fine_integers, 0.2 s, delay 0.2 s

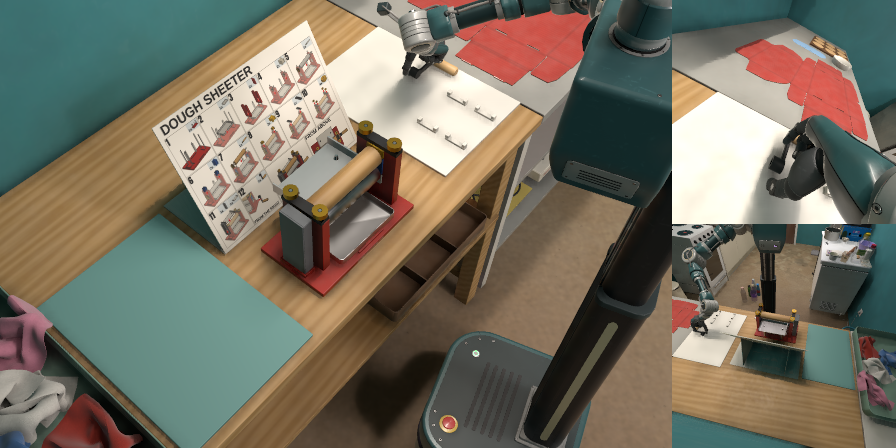R 495 -447 50, 22 -6 -97, -27 -96 0, 38, tips 15 11 125, 15 84 126, 7 43 74, -10 40 66, -21 39 60. Base. Camera 90 884 1220, 25 -55 -80, -91 -42 0
49451,-44716,4999,30615,-4150,3620,3772,1534,1090,12465,1521,8378,12570,664,4347,7416,-1030,4022,6621,-2097,3900,6005,0,0,0

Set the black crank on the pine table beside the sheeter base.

49619,-44814,4188,30608,-4149,3634,2594,1540,1537,12428,1521,7613,12535,617,4349,7520,-930,4024,6623,-2098,3901,5907,5,-3,0
